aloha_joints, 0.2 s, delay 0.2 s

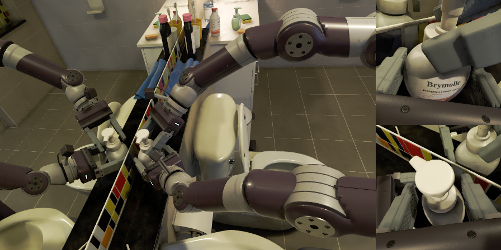R joints 4 67 6 51 74 37 78, 746 -105 108, 60 54 -59, 67 -74 1, 61. L joints -15 86 10 32 124 37 42, 743 -105 59, 68 -69 -23, -71 -70 -1, 82. Torso joints 840. Camera 484 321 616, 21 -69 -69, -98 -17 -13
[-0.255, 1.507, 0.175, 0.554, 2.163, 0.647, 0.728, 0.87, 0.065, 1.172, 0.107, 0.897, 1.293, 0.643, 1.360, 0.64, 0.840]

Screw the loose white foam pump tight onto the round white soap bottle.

[-0.256, 1.519, 0.164, 0.549, 2.152, 0.640, 0.740, 0.57, 0.113, 1.420, -0.061, 0.627, 1.068, 0.942, 1.482, 0.40, 0.840]
